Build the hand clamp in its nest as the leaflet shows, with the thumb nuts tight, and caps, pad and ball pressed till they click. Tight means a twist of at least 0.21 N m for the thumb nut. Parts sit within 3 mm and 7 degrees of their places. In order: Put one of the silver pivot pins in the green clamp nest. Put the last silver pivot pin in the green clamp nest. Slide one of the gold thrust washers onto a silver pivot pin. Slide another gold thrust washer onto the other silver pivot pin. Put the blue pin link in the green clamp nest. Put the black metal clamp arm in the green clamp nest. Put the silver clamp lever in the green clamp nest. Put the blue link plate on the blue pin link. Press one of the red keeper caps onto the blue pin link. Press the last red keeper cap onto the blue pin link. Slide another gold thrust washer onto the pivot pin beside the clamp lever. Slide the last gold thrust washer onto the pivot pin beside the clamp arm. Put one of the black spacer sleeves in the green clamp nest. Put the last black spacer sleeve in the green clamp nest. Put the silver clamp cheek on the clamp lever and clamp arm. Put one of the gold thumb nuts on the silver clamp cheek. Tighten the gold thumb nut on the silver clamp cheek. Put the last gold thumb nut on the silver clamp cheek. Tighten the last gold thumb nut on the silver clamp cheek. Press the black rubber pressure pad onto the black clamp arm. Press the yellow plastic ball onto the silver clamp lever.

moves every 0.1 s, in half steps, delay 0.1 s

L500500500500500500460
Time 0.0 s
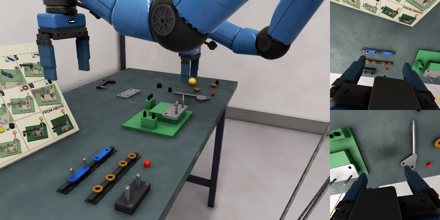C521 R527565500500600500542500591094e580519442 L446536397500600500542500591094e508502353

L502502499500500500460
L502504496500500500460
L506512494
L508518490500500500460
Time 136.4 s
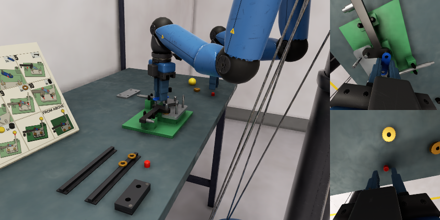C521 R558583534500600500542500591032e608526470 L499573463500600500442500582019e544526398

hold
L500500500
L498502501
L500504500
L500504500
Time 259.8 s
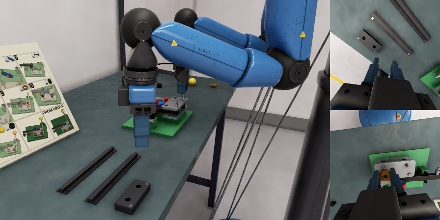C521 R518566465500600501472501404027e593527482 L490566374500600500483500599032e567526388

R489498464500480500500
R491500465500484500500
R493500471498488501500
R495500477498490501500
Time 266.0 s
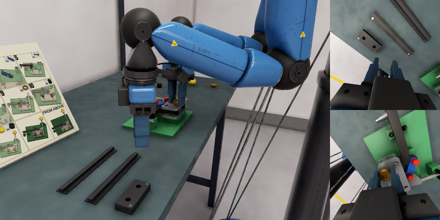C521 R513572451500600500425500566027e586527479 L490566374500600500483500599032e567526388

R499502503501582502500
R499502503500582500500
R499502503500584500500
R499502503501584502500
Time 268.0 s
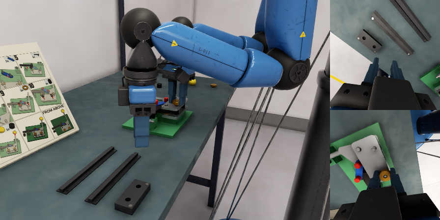C521 R513572452500600500583500444027e587527480 L490566374500600500483500599032e567526388

hold
R500500500500500500500
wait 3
R500500500500500500514
R500500500500500500511
hold
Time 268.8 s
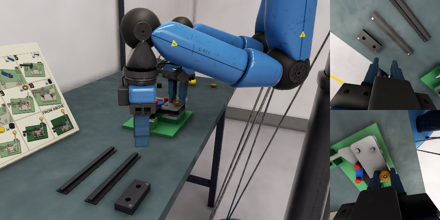C521 R513572452500600500582500442027e587527480 L490566374500600500483500599032e567526388

hold
hold
hold
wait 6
R497500499500498500500
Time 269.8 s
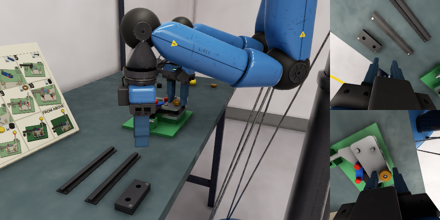C521 R513572452500600500582500442038e587527480 L490566374500600500483500599032e567526388

R497500499500486500500
R499500498500468500500
R500500500502440499500
R500500500500414500500
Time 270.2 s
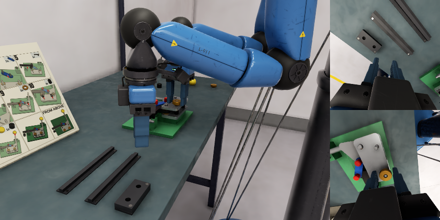C521 R513572451500600500591500458038e587527479 L490566374500600500483500599032e567526388

R502500499500402500500
R502500499500400500500
R502500499500400500500
R500500500500400500500
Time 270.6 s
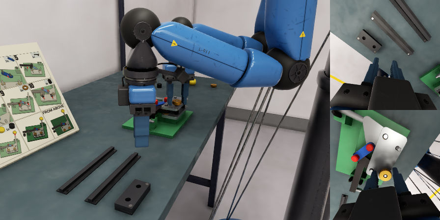C521 R513572451500600500595500531038e586527479 L490566374500600500483500599032e567526388

R500500500500400500500
R500498500500400500500
R501500502500400500500
R501500502502400499500
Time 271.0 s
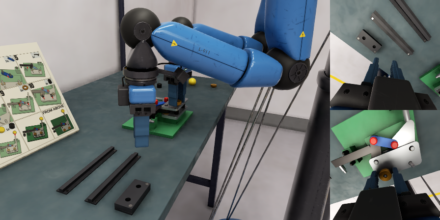C521 R513572451500600500547500588038e587527479 L490566374500600500483500599032e567526388

R500500500502400499500
R500500500500400500500
R500500500500400500500
R501500502500400500500
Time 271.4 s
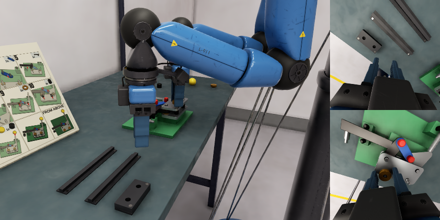C521 R513572451500600500473500596038e587527479 L490566374500600500483500599032e567526388

R500500500500400500500
R500500500500400500500
R500500500500400500500
R500500500502400499500
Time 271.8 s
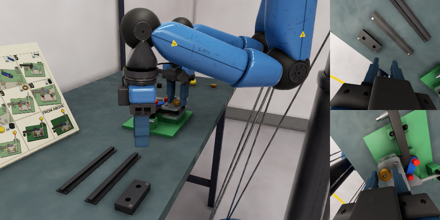C521 R513573451500600500414500551038e587527480 L490566374500600500483500599032e567526388

R500500500502400499500
R499500498500398500500
R500500500500400500500
R500498500500402500500
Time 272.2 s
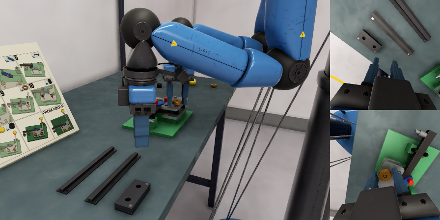C521 R513573451500600500403500476038e587527479 L490566374500600500483500599032e567526388

R500498500500420500500
R499500498500444500500
R500500500500470500500
hold
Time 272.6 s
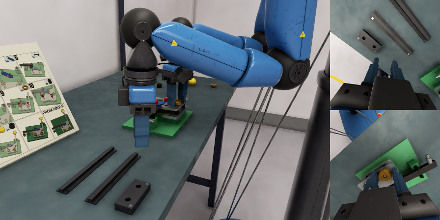C521 R513573451500600500428500430038e586527479 L490566374500600500483500599032e567526388

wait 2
R500498500
R500496500
R500496500
hold
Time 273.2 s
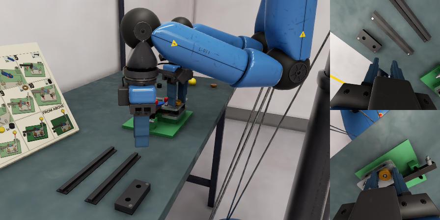C521 R513572451500600500429500429038e586527479 L490566374500600500483500599032e567526388

hold
R502500499500500500497
R502500499500500500497
R500498500
R500498500500500500497
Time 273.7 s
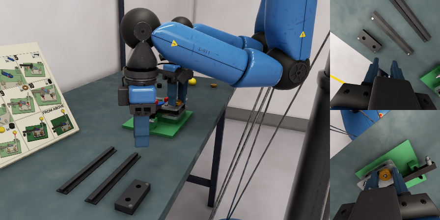C521 R513572451500600500429500429037e587527479 L490566374500600500483500599032e567526388

hold
R500500500500500500497
hold
R500500500500500500497
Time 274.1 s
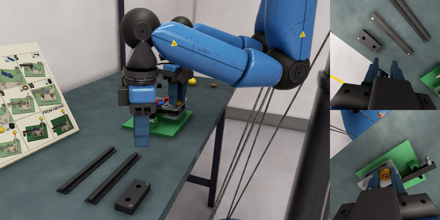C521 R513572451500600500429500429029e586527479 L490566374500600500483500599032e567526388

hold
R500500500500500500497
R500500500500500500497
R500500500500500500497
R500500500500500500497
R500500500500500500497
R500500500500500500497
R500500500500500500497
R500500500500500500497
R500500500500500500497
R500500500500500500497
R500500500500500500497
R500500500500500500497
R500500500500500500497
R500500500500500500497
R500500500500500500497
R500500500500500500497
R500500500500500500497
R500500500500502500497
R500500500500512500497
R500500500500524500497
R500500500500530500497
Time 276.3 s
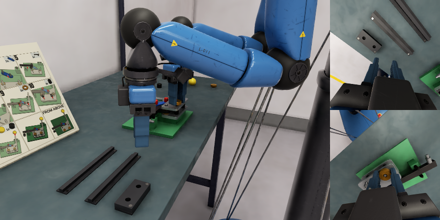C521 R513572451500600500425500434029e586527479 L490566374500600500483500599032e567526388

R500500500500530500497
R500500500500530500497
R500500500500530500497
R500500500500532500497
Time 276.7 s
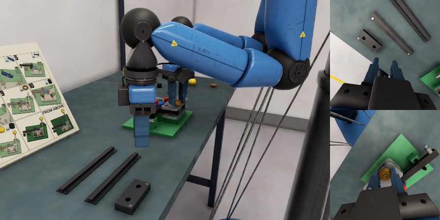C521 R513572451500600500412500453029e586527479 L490566374500600500483500599032e567526388

R500500500500532500497
R500500500500530500497
R500500500500530500497
R500500500500530500500
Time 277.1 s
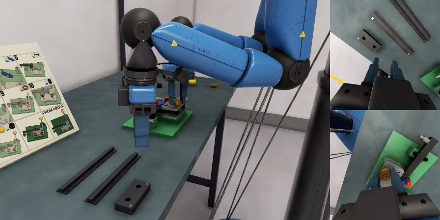C521 R513572451500600500403500475029e586527479 L490566374500600500483500599032e567526388

R500500500500530500500
R500500500500530500500
R500500500500530500500
R500500500500530500497
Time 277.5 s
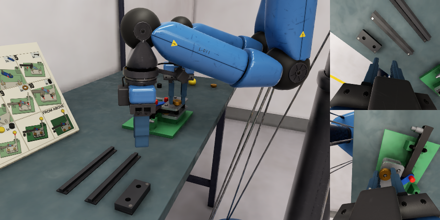C521 R513572451500600500400500495029e586527479 L490566374500600500483500599032e567526388

R500500500500530500500
R500500500500530500497
R500500500500526500497
R500500500500516500497
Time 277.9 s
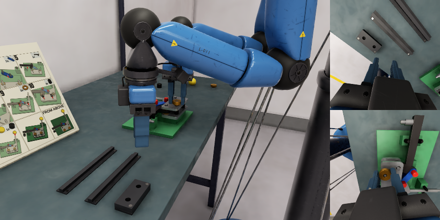C521 R513572451500600500402500521029e586527479 L490566374500600500483500599032e567526388

hold
hold
R500500500500506500500
R500500500500532500500
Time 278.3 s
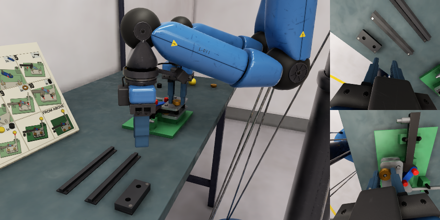C521 R513572451500600500403500526029e586527479 L490566374500600500483500599032e567526388

R500500500500560500500
R500500500500574500497
R500500500500576500497
R500500500501576502497
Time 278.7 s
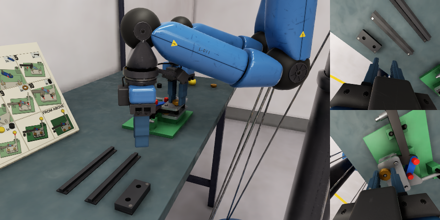C521 R513572451500600500425500566029e586527479 L490566374500600500483500599032e567526388

R500500500501576502497
R500500500500576500500
R500500500500576500500
R500500500500576500497
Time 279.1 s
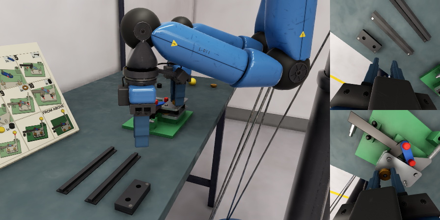C521 R513572451500600500467500594029e586527479 L490566374500600500483500599032e567526388

R500500500500576500497
R500500500500576500497
R500500500500576500497
R500500500500576500497
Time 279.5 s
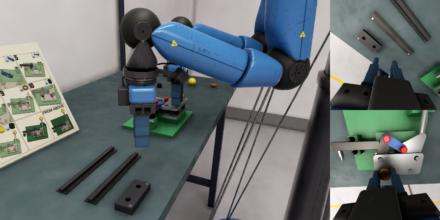C521 R513572451500600500531500595029e586527479 L490566374500600500483500599032e567526388

R500500500500574500497
R500500500500576500497
R500500500501576502497
R500500500501576502497
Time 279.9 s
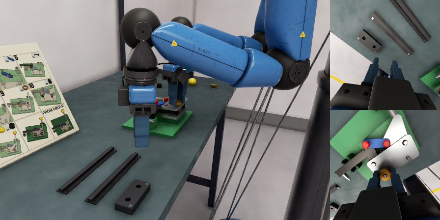C521 R513572451500600500573500568029e586527479 L490566374500600500483500599032e567526388

R500500500500576500500
R500500500498576501500
R500500500500576500497
R500500500500576500500
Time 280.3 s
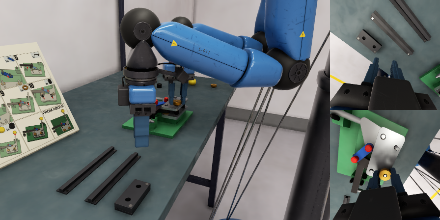C521 R513572451500600500600500509029e587527479 L490566374500600500483500599032e567526388

R500500500500576500500
R500500500500576500497
R500500500501570502497
R500500500501542502497
